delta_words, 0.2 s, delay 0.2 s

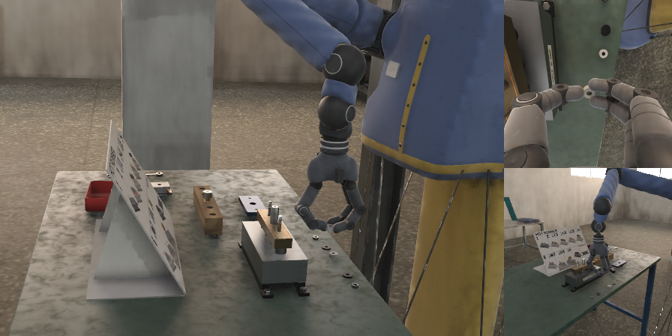R 198 508 1265, 3 100 0, 98 -4 20, 7, tips 0 -17 158, 15 10 160, -15 14 161. Base. Camera 604, 2 29 96, 100 -5 0

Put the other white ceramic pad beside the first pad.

R right 32 down 82 away 15 tipaway 0 close 7t500503498i500499499m500497499 B500500500
